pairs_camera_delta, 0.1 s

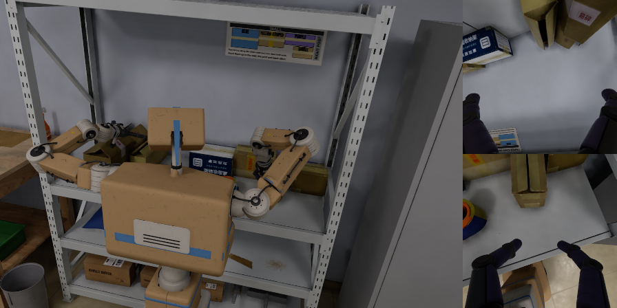R 169 136 1569, 17 66 73, 85 28 -45, 60, tips 0 -39 146, 0 38 147. L -498 -123 1679, 27 -13 95, -90 -39 20, 126, tips 0 100 127, 0 -101 129. Base. Camera 976, 7 -90 -43

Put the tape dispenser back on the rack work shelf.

done
